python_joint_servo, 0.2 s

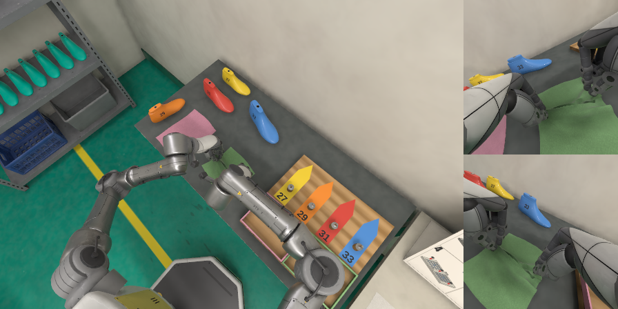R joints 84 19 -70 92 -135 84 -80, 592 155 50, 5 22 -97, 99 -11 3, 0, tips 17 41 135, 18 55 135, 6 47 80, -11 44 72. L joints 25 47 -17 124 46 -83 44, 612 269 40, 0 -23 -97, -99 11 -2, 0, tips 17 -42 134, 18 -57 134, 7 -49 67, -11 -46 60. Torso joints 604. Base. Camera 386 -86 978, 26 31 -91, 65 -76 -7
right.servo_j([1.459, 0.335, -1.227, 1.603, -2.362, 1.467, -1.403])
right.gripper.move(0.000)
right.move_thumb(0.017, 0.041, 0.135)
right.move_index(0.018, 0.055, 0.135)
right.move_middle(0.006, 0.047, 0.080)
right.move_ring(-0.011, 0.044, 0.072)
left.servo_j([0.436, 0.820, -0.295, 2.164, 0.794, -1.444, 0.766])
left.gripper.move(0.000)
left.move_thumb(0.017, -0.042, 0.134)
left.move_index(0.018, -0.057, 0.134)
left.move_middle(0.007, -0.049, 0.067)
left.move_ring(-0.011, -0.046, 0.060)
torso.move(0.604)
base.move(0.000, 0.000, 0.000)

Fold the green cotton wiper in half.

right.servo_j([1.457, 0.337, -1.219, 1.581, -2.343, 1.454, -1.423])
right.move_thumb(0.018, 0.043, 0.134)
right.move_index(0.018, 0.060, 0.136)
right.move_ring(-0.011, 0.044, 0.071)
left.servo_j([0.436, 0.814, -0.307, 2.145, 0.787, -1.436, 0.758])
left.move_thumb(0.018, -0.051, 0.131)
left.move_index(0.019, -0.051, 0.132)
left.move_middle(0.007, -0.048, 0.068)
